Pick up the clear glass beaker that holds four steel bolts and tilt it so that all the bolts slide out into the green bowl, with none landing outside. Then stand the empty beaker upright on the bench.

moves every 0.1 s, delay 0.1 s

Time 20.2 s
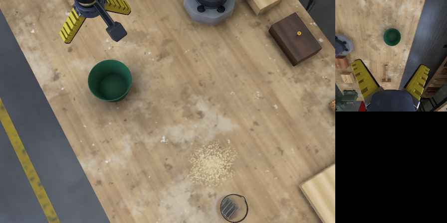C576 R462659335499600493413496450088e495595373

hold
R505502495499500499500
R513505487497500499500
R522509478495501498500
R529512470493501497500
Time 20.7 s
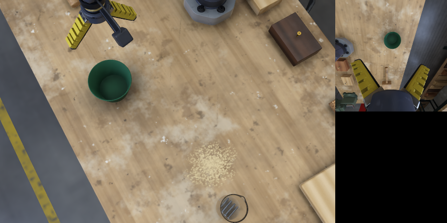C576 R466661331500599490413495450088e496595372

R533515467492501496500
R533516467492501496500
R533516467492501496500
R533516466492501496500
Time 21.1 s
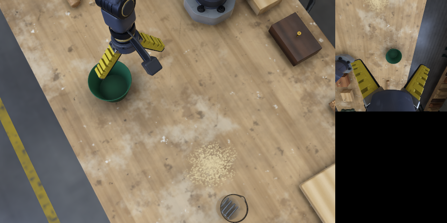C576 R481667316506597478412495452088e501598366

R533517466492501495500
R533518467492501495500
R532519466491501496500
R532519466492501496500
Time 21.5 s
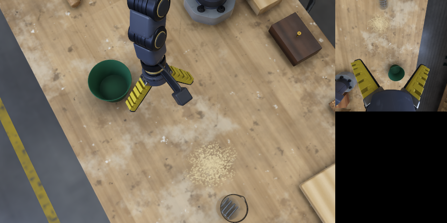C576 R496675302512594467411496455088e506602358

R532520467492501496500
R531521467491501496500
R530523467492500495500
R530524468492500495500
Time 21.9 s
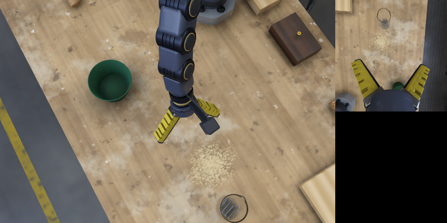C576 R510684287517588456410496456088e510609349

R530524468492501496500
R529526468492501496500
R528528469491500495500
R528530470492500495500
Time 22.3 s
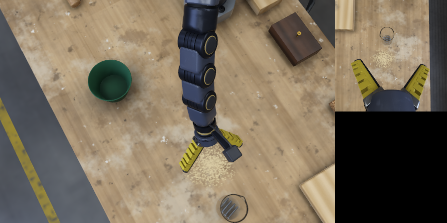C576 R523696273523581446409497458088e513620338

R526531470492500495500
R523534471491500495500
R520535475492501495500
R516536479493501496500
